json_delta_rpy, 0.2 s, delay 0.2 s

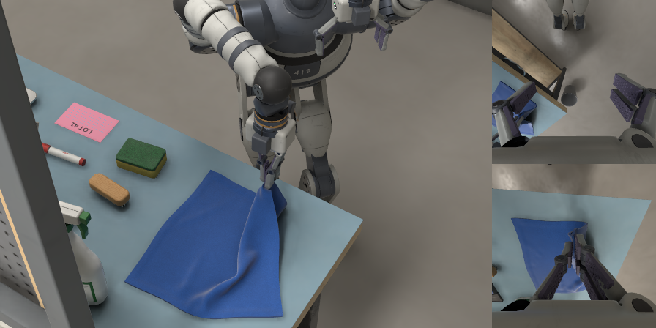R 493 -186 991, 6 -3 -100, 67 75 2, 4. L 281 39 1093, 0 0 -100, 0 100 0, 120. Camera 1491 -454 2233, -63 14 -76, 22 98 0

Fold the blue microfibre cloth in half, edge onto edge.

{"right": {"position": {"x": -24.9, "y": -25.4, "z": -13.8}, "rotation": {"roll": 0.8, "pitch": 1.3, "yaw": 0.0}, "grip": 0.00}, "left": {"position": {"x": 0.0, "y": 0.1, "z": 0.0}}}
